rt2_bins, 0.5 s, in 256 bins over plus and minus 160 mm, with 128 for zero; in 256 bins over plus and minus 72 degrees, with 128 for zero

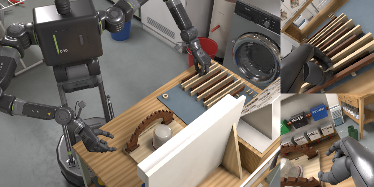R 554 76 1010, 4 82 -57, 100 -5 0, 30, tips 15 16 124, 15 78 126, 7 44 74, -10 40 66, -21 39 60. L 167 641 901, 9 4 -100, -92 -38 -10, 3, tips 15 -36 123, 24 -55 125, 6 -55 122, -10 -40 64, -21 -39 58. Base. Camera 1331 5 2107, -67 17 -72, 27 96 -2

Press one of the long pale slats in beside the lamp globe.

0 129 129 128 128 128 128 174 128 128 128 128 128 128 128 128 128 128 128 128 128 128 128 140 123 165 127 128 121 255 128 128 128 128 129 128 128 129 128 128 128 125 128 128 125 128 128 128
